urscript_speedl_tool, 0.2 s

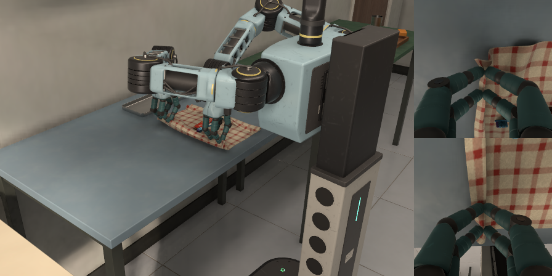R 32 675 1286, 0 100 0, 66 0 76, 0, tips 19 -5 133, 19 7 133, -19 8 132, -19 -8 132. L -142 677 1435, 0 100 0, 66 0 76, 0, tips 19 9 128, 19 -6 128, -19 -7 128, -19 7 128. Base. Camera 715, 0 47 88, 100 0 0

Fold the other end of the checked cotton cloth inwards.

speedl(in_tool([0.002, 0.116, 0.009, 0.00, 0.00, 0.00]), a=5) # right
rq_move(255) # right
set_thumb([0.000, 0.064, -0.046]) # right
set_index([0.000, -0.099, -0.076]) # right
set_middle([0.000, -0.098, -0.072]) # right
set_ring([0.000, 0.096, -0.070]) # right
speedl(in_tool([0.003, 0.118, 0.012, 0.00, 0.00, 0.00]), a=5) # left
rq_move(255) # left
set_thumb([0.000, 0.000, 0.000]) # left
set_index([0.000, 0.000, 0.000]) # left
set_middle([0.000, 0.000, 0.000]) # left
set_ring([0.000, 0.000, 0.000]) # left
set_base([0.000, 0.000, 0.00])
